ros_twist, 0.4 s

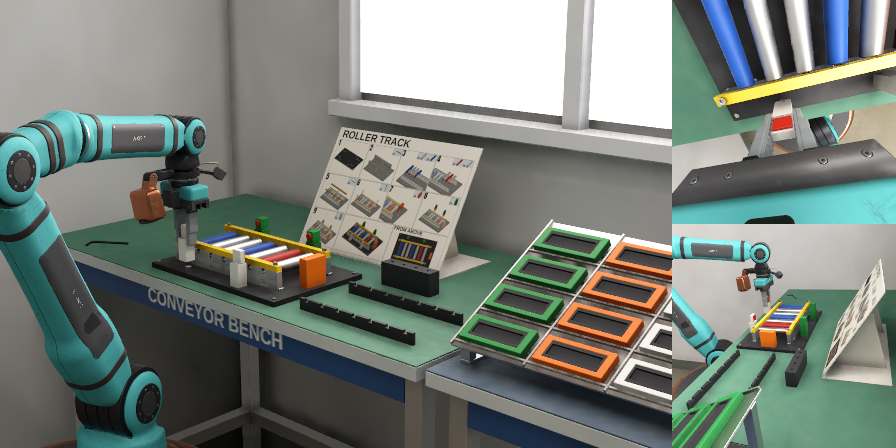R 273 153 903, 0 0 -100, 29 -96 0, 25. Base. Camera -496 -1936 1508, 46 85 -25, 88 -48 -1

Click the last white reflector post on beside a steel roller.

twist: {linear: {x: 0.004, y: 0.003, z: -0.009}, angular: {x: 0.01, y: 0.00, z: 0.01}}
gripper: {position: 0.000}
cmd_vel: {linear: {x: 0.000, y: 0.000}, angular: {z: 0.000}}
